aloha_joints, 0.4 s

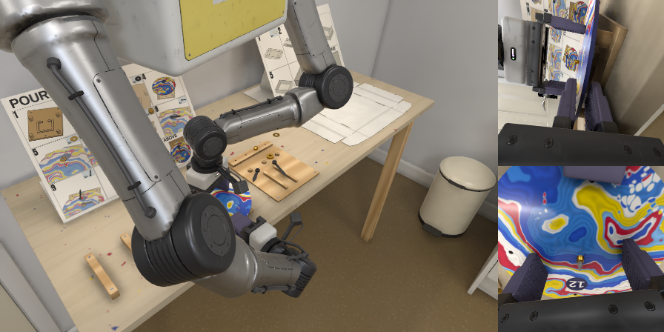R joints -29 14 -65 114 -20 -89 60, 6 -1 42, 0 0 -100, -7 100 0, 94. L joints -38 8 -68 55 -139 -91 47, -84 19 27, 97 -23 0, 0 0 -100, 15. Torso joints 542. Base. Camera -399 448 624, 43 -65 -63, -83 -56 1
[-0.657, 0.134, -1.179, 0.955, -2.425, -1.580, 0.813, 0.16, -0.498, 0.247, -1.132, 1.992, -0.348, -1.555, 1.052, 1.00, 0.542, 0.000, 0.000, 0.000]

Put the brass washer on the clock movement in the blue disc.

[-0.658, 0.134, -1.179, 0.959, -2.425, -1.579, 0.811, 0.00, -0.522, 0.350, -1.118, 2.173, -0.324, -1.632, 1.032, 0.53, 0.542, 0.000, 0.000, 0.000]
